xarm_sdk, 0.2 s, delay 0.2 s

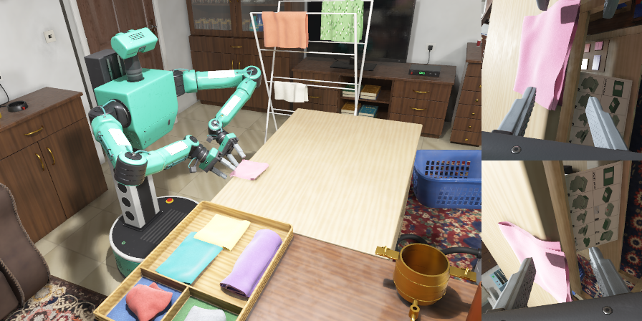R 537 -51 786, 72 28 -63, -66 0 -75, 62. L 533 63 785, 79 -36 -50, -53 0 -85, 58. Base. Camera 1298 -1245 1668, -43 75 -51, 88 47 -7
right.set_servo_cartesian([537.1, -50.7, 786.2, -129.9, 10.4, -77.4])
right.set_gripper_position(476)
left.set_servo_cartesian([532.9, 62.7, 784.7, -120.3, -10.9, -107.9])
left.set_gripper_position(446)
base.move(0.0, 0.0, 0.0)

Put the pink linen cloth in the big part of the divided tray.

right.set_servo_cartesian([562.1, -50.3, 783.3, -129.9, 10.4, -77.5])
left.set_servo_cartesian([557.8, 60.0, 782.4, -120.3, -11.0, -108.0])
base.move(-0.1, 0.0, 0.0)
